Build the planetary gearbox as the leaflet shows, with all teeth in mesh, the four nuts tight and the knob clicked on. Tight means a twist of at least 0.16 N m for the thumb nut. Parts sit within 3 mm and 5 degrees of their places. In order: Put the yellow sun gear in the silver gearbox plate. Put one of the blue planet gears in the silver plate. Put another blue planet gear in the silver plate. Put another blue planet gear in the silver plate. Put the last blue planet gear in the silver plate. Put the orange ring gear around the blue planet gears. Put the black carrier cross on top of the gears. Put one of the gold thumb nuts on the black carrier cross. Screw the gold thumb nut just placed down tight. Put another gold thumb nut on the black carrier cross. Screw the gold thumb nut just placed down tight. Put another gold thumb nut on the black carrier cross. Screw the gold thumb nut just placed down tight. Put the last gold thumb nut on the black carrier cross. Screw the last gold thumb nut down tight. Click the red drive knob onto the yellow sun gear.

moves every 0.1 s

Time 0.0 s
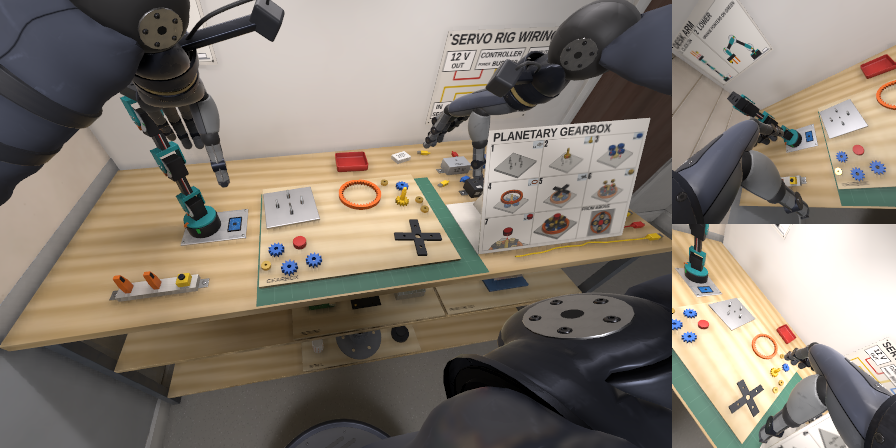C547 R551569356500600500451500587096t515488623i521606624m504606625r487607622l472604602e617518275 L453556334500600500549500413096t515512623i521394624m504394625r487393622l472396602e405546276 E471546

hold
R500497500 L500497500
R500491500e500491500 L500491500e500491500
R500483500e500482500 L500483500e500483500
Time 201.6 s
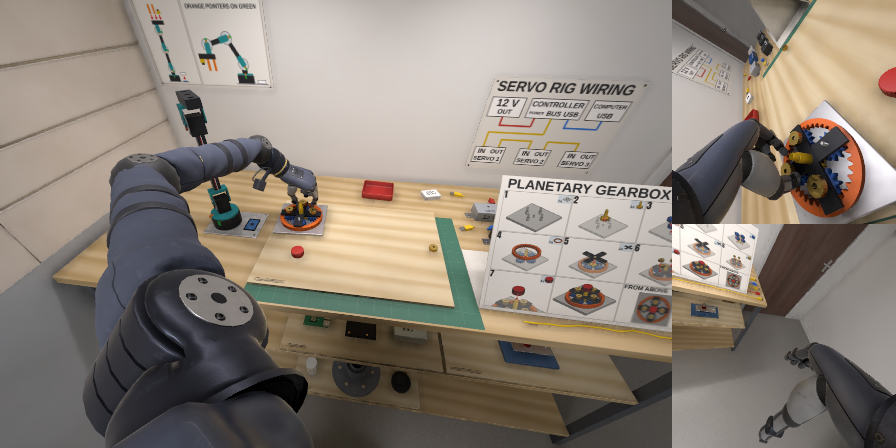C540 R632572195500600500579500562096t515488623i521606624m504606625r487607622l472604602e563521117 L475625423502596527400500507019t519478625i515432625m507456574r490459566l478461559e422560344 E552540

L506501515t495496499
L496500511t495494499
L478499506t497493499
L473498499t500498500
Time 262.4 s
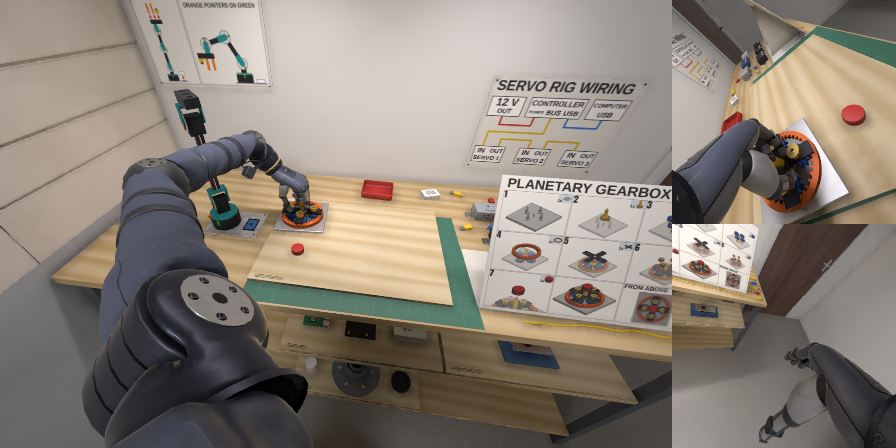C540 R632571194500600500579500562096t515488623i521606624m504606625r487607622l472604602e563521117 L468624413500600500400500508014t514473624i515432625m506456575r490459566l479461559e423562345 E552540

R500500500 L497500487
L498501483
L496500482i502507499
R498499500 L497500484i502510499
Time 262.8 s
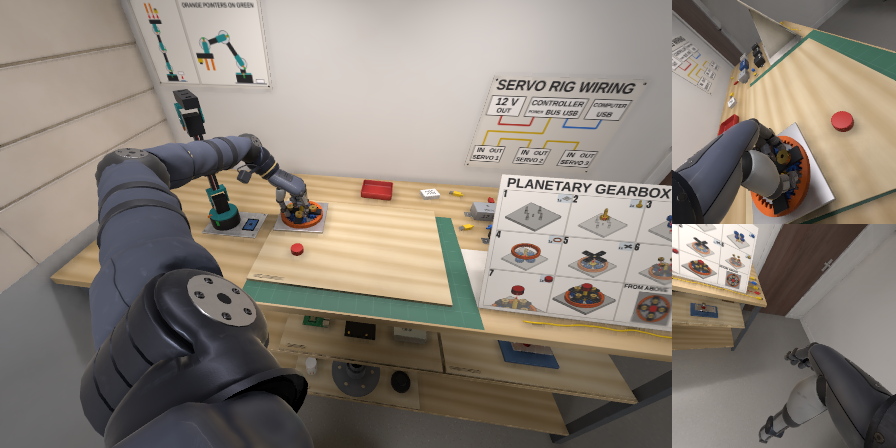C540 R632572194500600500579500562096t515488623i521606624m504606625r487607622l472604602e562521117 L467624407500600500400500508019t515474624i514425626m506456574r490459566l479461559e418556341 E552540

R499499501 L510501490i502511499
L524502497i501508499
L522501504i499500500
R501500499 L511499509i499497500
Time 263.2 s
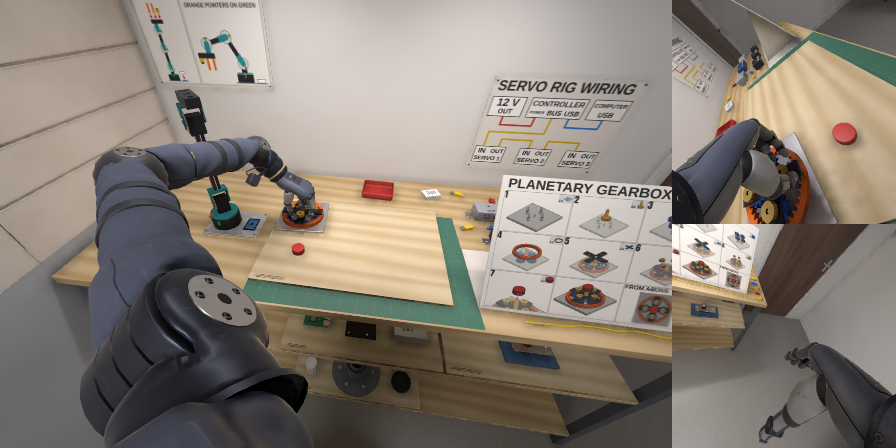C540 R632571195500600500579500562096t515488623i521606624m504606625r487607622l472604602e563521117 L474625405500600500400500509014t516475624i516435625m506456574r490459566l479461559e419557342 E552540

L503499512
L502499513t496498499
L502500510t494497499
R501501501 Lt493495499
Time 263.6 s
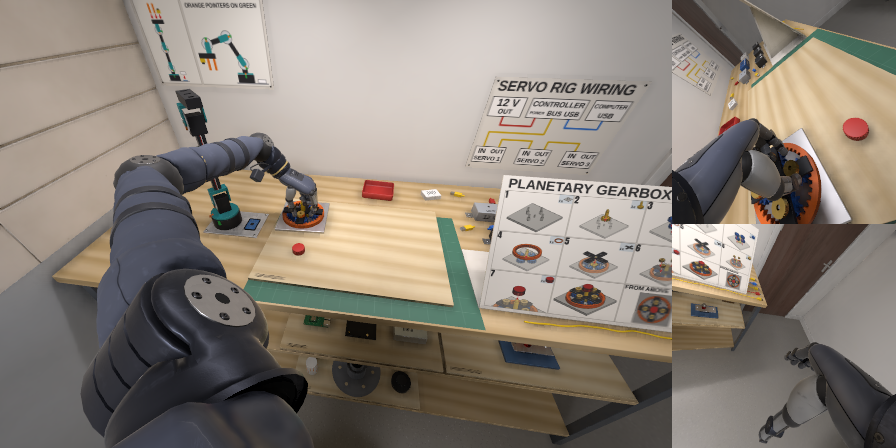C540 R632571194500600500579500562096t515488623i521606624m504606625r487607622l472604602e563521117 L475625410500600500400500508020t518480625i515432625m506456574r490459566l479461559e423561344 E552540

Lt494493499
Lt496492499
Lt498491498
Lt500491498
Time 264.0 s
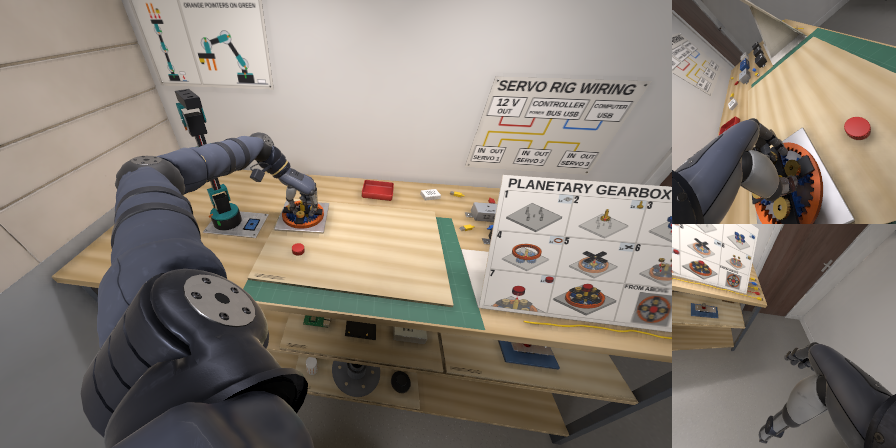C540 R632571194500600500579500562096t515488623i521606624m504606625r487607622l472604602e563521117 L475625410500600500400500508019t512478625i515432625m506456574r490459566l479461559e423561344 E552540

Lt501491498
Lt502491499
L502499499
Lt503490499
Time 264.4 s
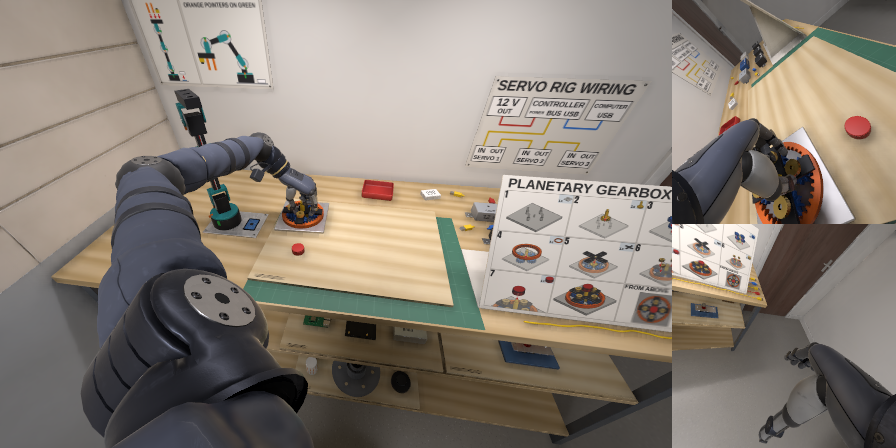C540 R632571194500600500579500562096t515488623i521606624m504606625r487607622l472604602e563521117 L475625410500600500400500508017t512477624i515432625m506456574r490459566l479461559e423561344 E552540

L504499503t504490499
L507499508
L498499509t504490498
L480499506
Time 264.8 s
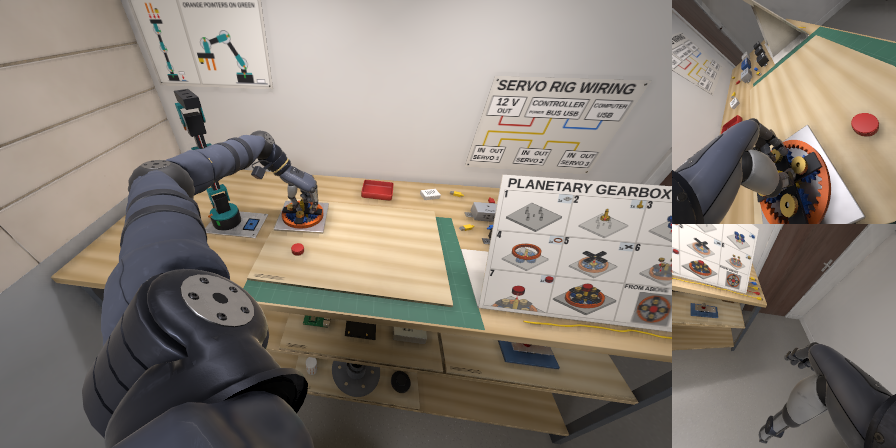C540 R632571194500600500579500562096t515488623i521606624m504606625r487607622l472604602e562521116 L474624413500600500400500509009t515468623i515432625m506456574r490459566l479461559e425563345 E552540

L475499499t503497499
L484500492t500506501
R499500500 L494500488t499508501
L497500486t498507501
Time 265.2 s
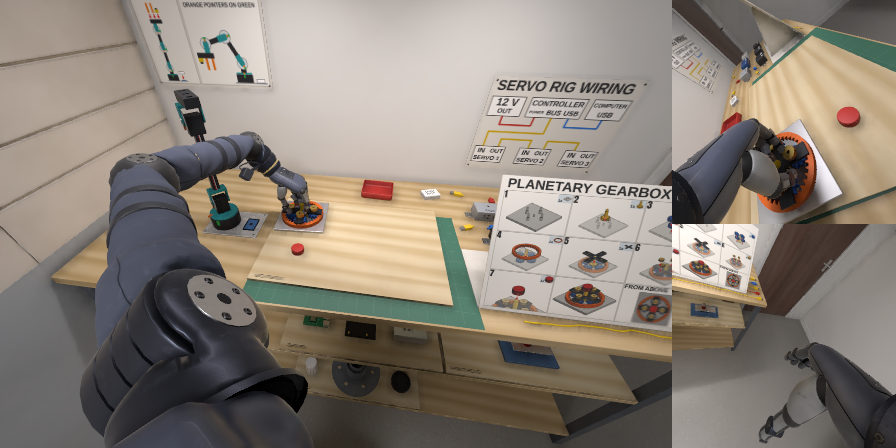C540 R632571194500600500579500562096t515488623i521606624m504606625r487607622l472604602e563521116 L468624410501600500400501508016t516472624i514426626m506456574r490459566l479461559e421560343 E552540

R500500500 L497500483i501505500
L495500483i502508500
L504500488i502510499
L521501494i501510498
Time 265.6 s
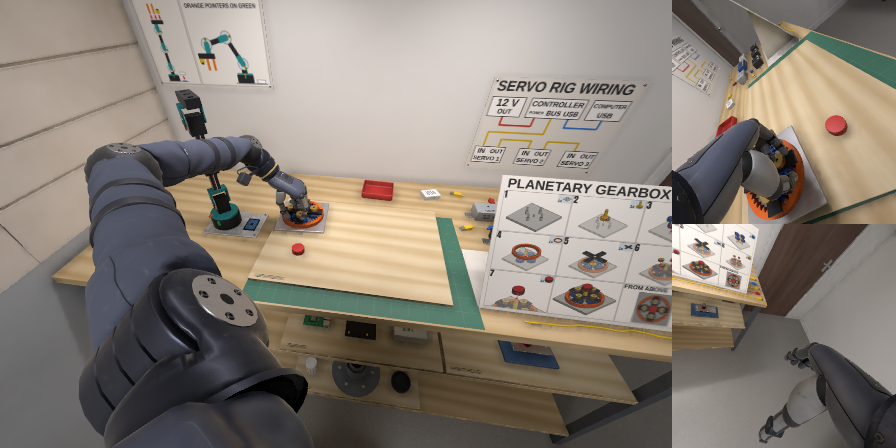C540 R632571195500600500579500562096t515488623i521606624m504606625r487607622l472604602e563521117 L470624405500600500400500508015t515475624i516433625m506456574r490459566l479461559e418554341 E552540

L525501500i500503499
R501501500 L515501507i499498500
L505500512
L503499514
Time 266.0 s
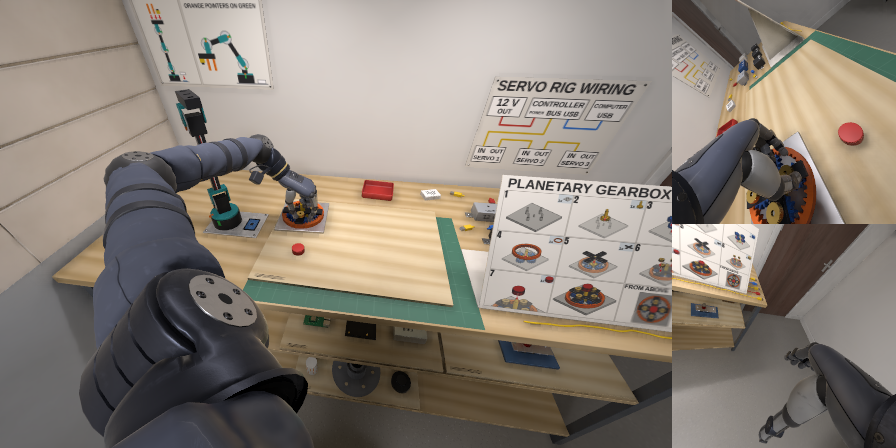C540 R632571195500600500579500562096t515488623i521606624m504606625r487607622l472604602e563521117 L475625408500600500400500508019t520478625i515433625m506456574r490459566l479461559e421558343 E552540

L504500516
R501500501 L506500515t494494499
L497500511t494492499
L480499506t497491499
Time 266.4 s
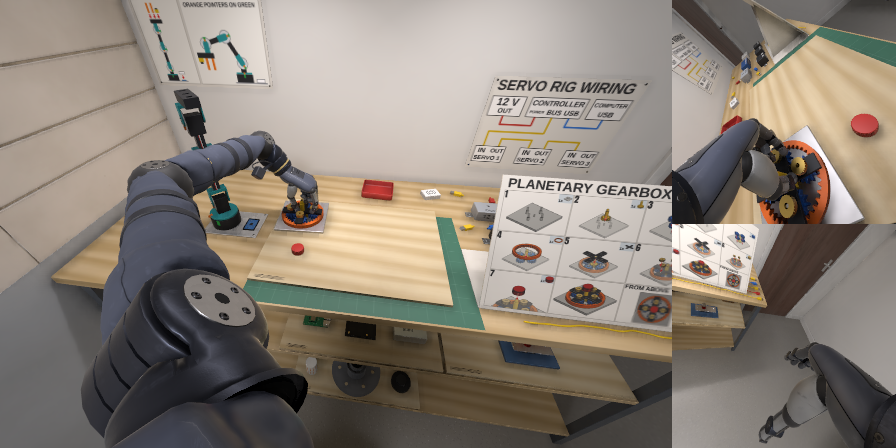C540 R632571194500600500579500562096t515488623i521606624m504606625r487607622l472604602e562521116 L474625413500600500400500508015t513474624i515432625m506456574r490459566l479461559e425563345 E552540

L474499499t500497500
L484500492t502501500
L495500488
R501501501 L497501486
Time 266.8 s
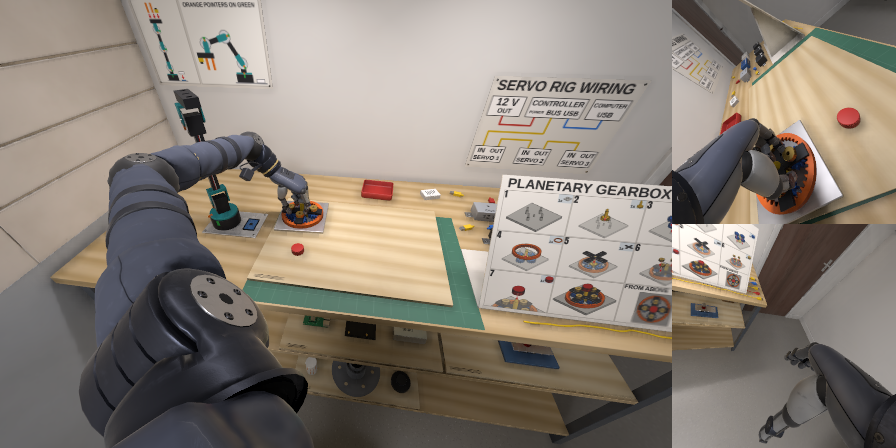C540 R632571194500600500579500562096t515488623i521606624m504606625r487607622l472604602e562521116 L468624410501600500400501508017t515474624i514427626m506456574r490459566l479461559e421559343 E552540

L496501484
L495500485i502508499
L504500489i502509499
L521501494i501509499
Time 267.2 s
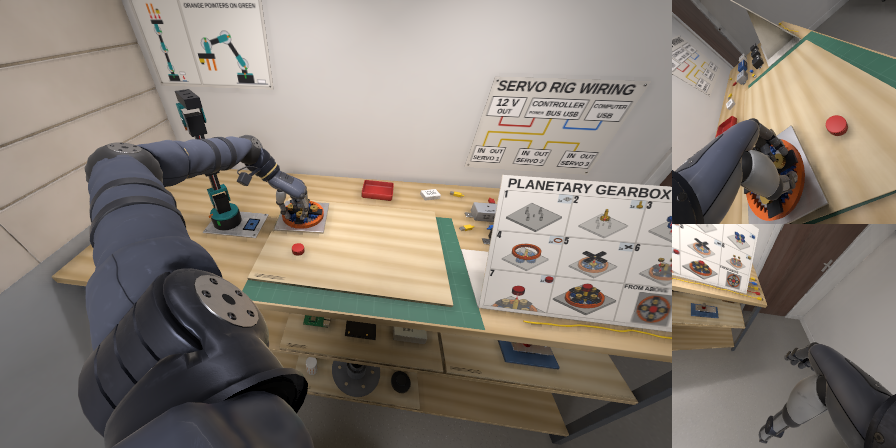C540 R632571195500600500579500562096t515488623i521606624m504606625r487607622l472604602e563521117 L470624405500600500400500508015t515474624i516433625m506456574r490459566l479461559e418554341 E552540

L525501500i500503500
R501500499 L515500507i499499500
L504499512i499497500
L502499514
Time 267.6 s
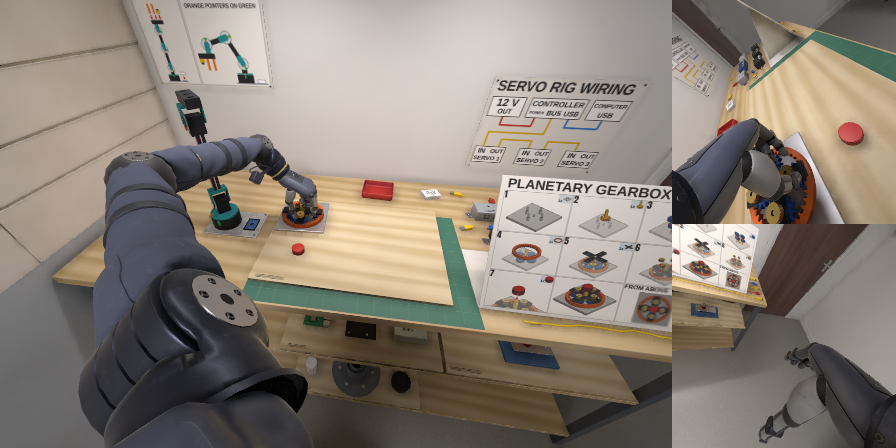C540 R632571194500600500579500562096t515488623i521606624m504606625r487607622l472604602e563521117 L475624408500600500400500508018t519478625i515433625m506456574r490459566l479461559e421558343 E552540

R500500501 L504500516t495497500
L507500515t494495499
L497500511t494492499
L479500507t497491499
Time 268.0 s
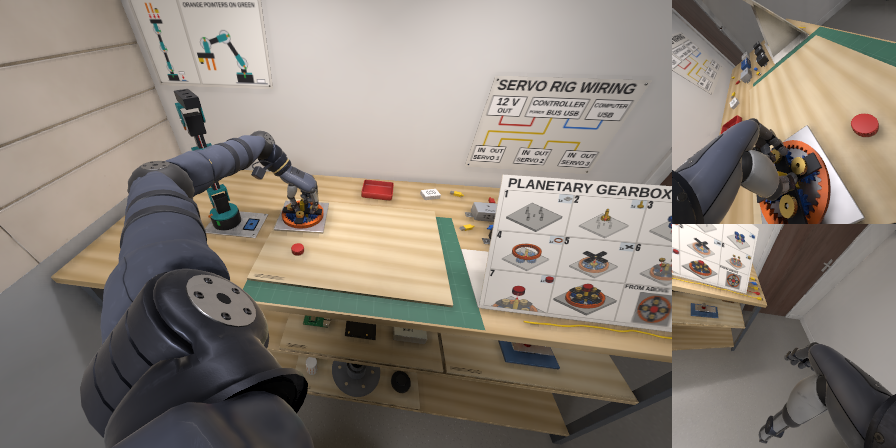C540 R632571194500600500579500562096t515488623i521606624m504606625r487607622l472604602e562521116 L474625413500600500400500509015t513474624i515432625m506456574r490459566l479461559e425564345 E552540

L474499500t500497500
L484499492t502501500
L495500488
L498501485i501502500
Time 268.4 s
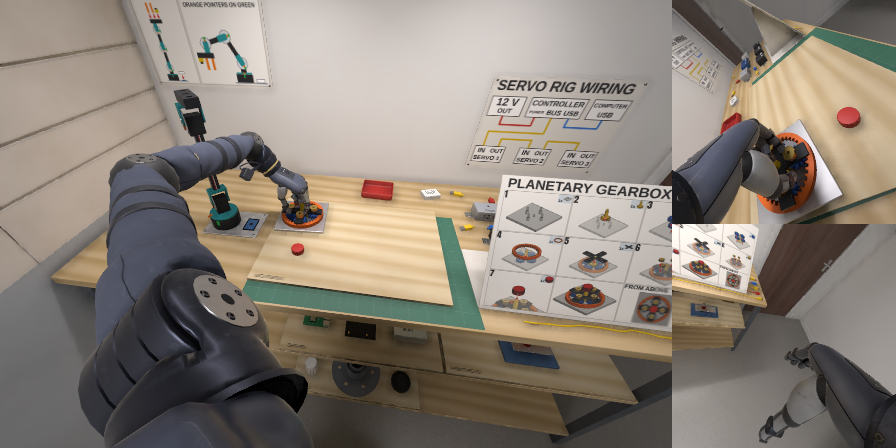C540 R632571194500600500579500562096t515488623i521606624m504606625r487607622l472604602e563521116 L468624410501600500400501508017t514474624i514427626m506456574r490459566l479461559e421560343 E552540

R500500500 L496501483
L495501484i502508500
L505500489i501509499
L521500495i501509499
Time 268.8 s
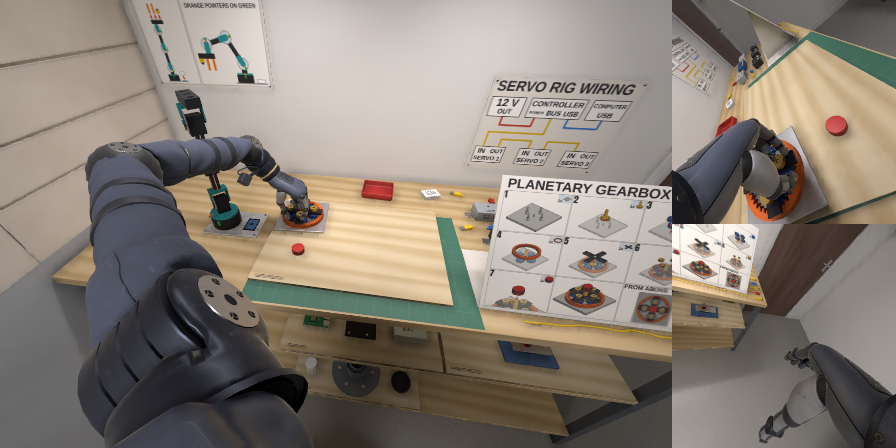C540 R632571195500600500579500562096t515488623i521606624m504606625r487607622l472604602e563521117 L470624405500600500400500509014t515474624i515433625m506456574r490459566l479461559e418554341 E552540

L525500502i500502499
R501501499 L515499508i499498500
L505499513
L502500515
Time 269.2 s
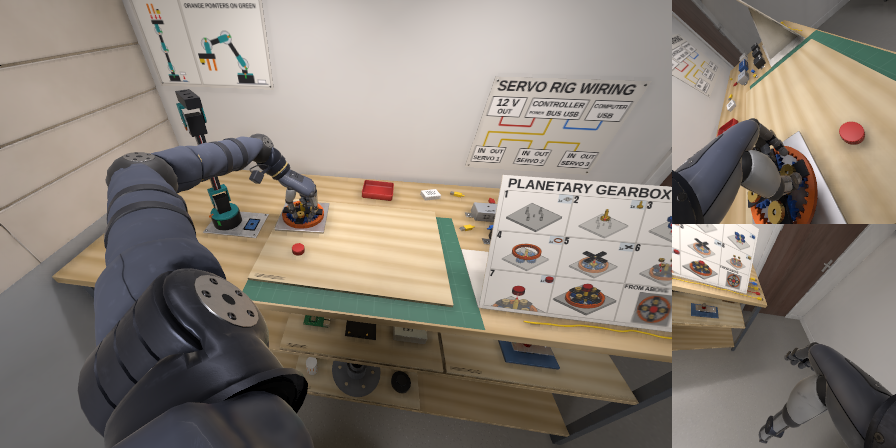C540 R632571194500600500579500562096t515488623i521606624m504606625r487607622l472604602e563521117 L475624408500600500400500508020t519479625i515433625m506456574r490459566l479461559e421559344 E552540

L504500516t495496499
L506500515t494493499i500499500
L496500511t495492499
L478500506t498494499
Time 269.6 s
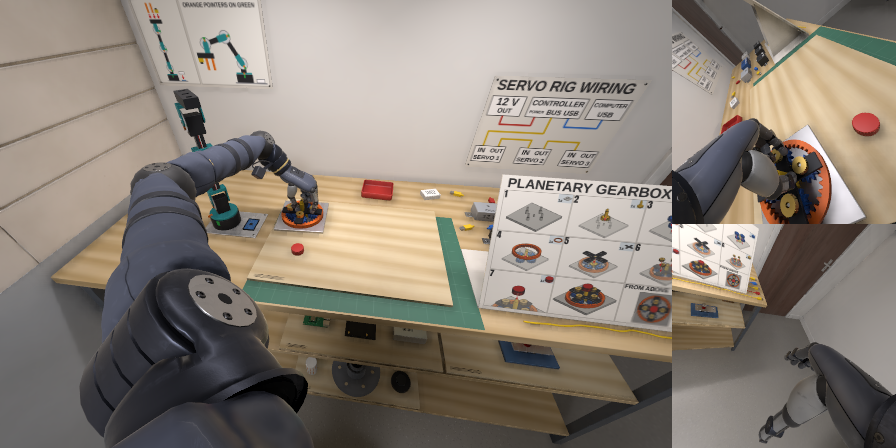C540 R632572194500600500579500562096t515488623i521606624m504606625r487607622l472604602e562521116 L474625413500600499400500509014t513473624i515432625m506456574r490459566l479461559e425565346 E552540

L474499499t501500500
L484499492
L494500487t502503501
R501500501 L497501485
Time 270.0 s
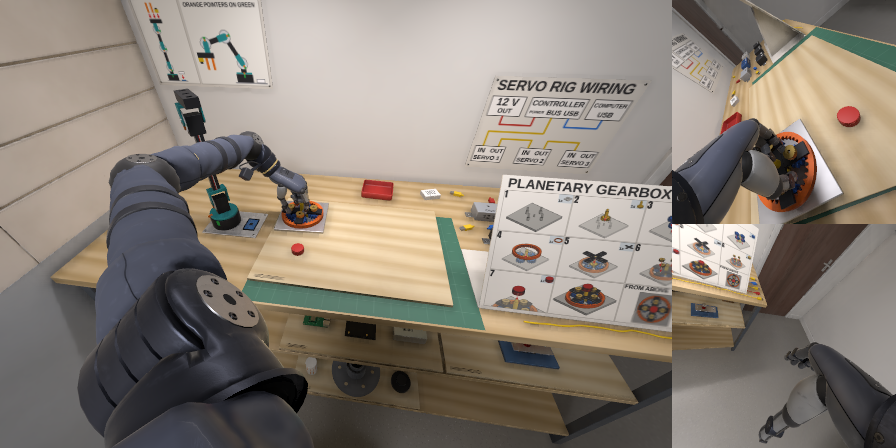C540 R632571194500600500579500562096t515488623i521606624m504606625r487607622l472604602e563521116 L468624411501600500400501508017t514474624i514427626m506456574r490459566l479461559e421560343 E552540

L496501483i501506499
L495501483i502509499
L504501488i502511499
L521501494i502511499
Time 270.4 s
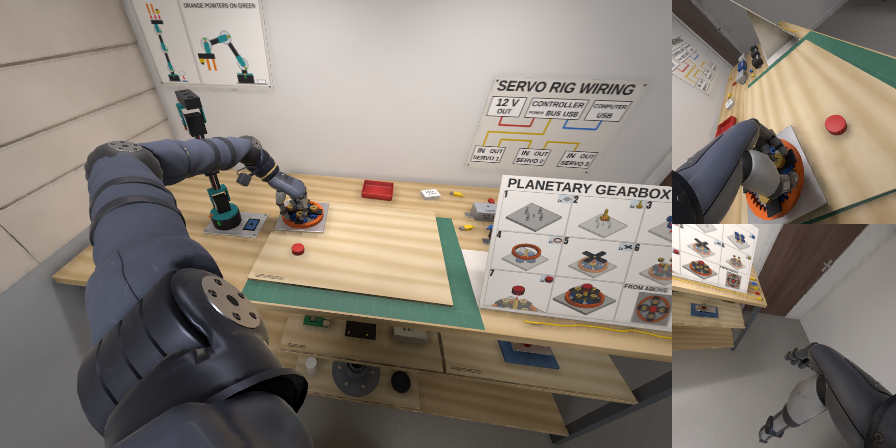C540 R632571195500600500579500562096t515488623i521606624m504606625r487607622l472604602e563521117 L469625405500600500400500508015t515475625i516433625m506456574r490459566l479461559e418553341 E552540

L526501501i500504500
R501501500 L516500508i500498501
L505499512
L501499514t497498499i499497500
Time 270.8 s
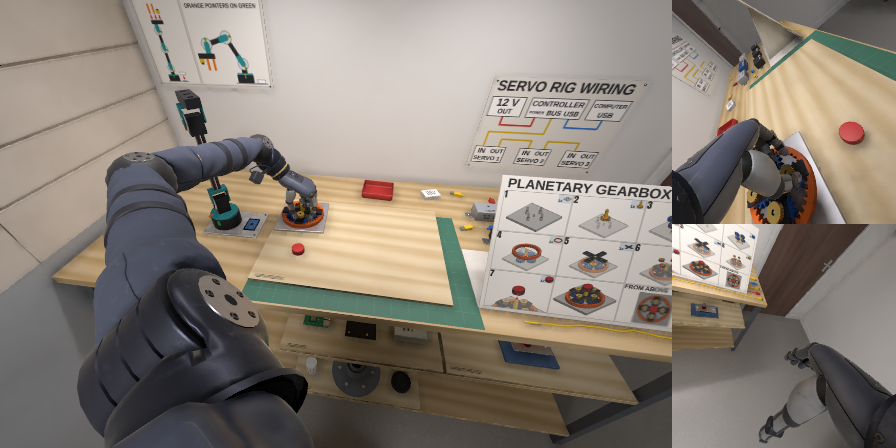C540 R632571195500600500579500562096t515488623i521606624m504606625r487607622l472604602e563521117 L475625407500600499400500509018t520477625i516433626m506456574r490459566l479461559e421559343 E552540

L503500516t494497499
L506500515t493494499
L497500511t494493499
R501500499 L480500506t497493499
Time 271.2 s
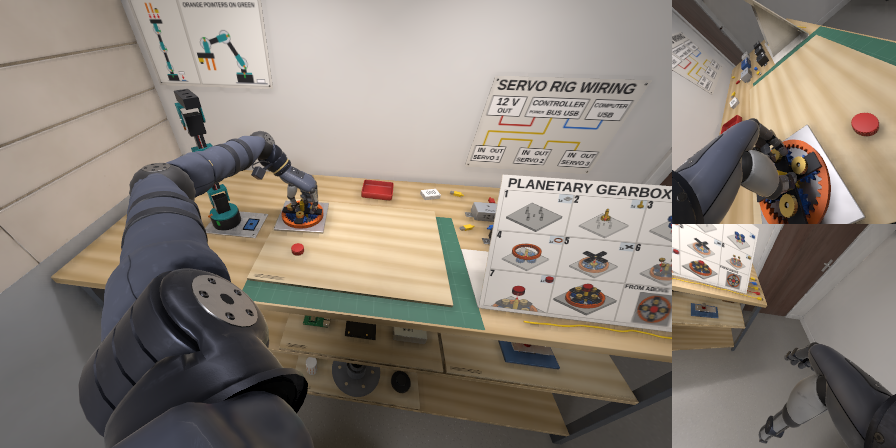C540 R632571194500600500579500562096t515488623i521606624m504606625r487607622l472604602e562521116 L475625412500600499400500509015t513475624i515432625m506456574r490459566l479461559e425565345 E552540

L475499499t501499500
L484499492t502501500
L494499489t502503500
R501501501 L497499486
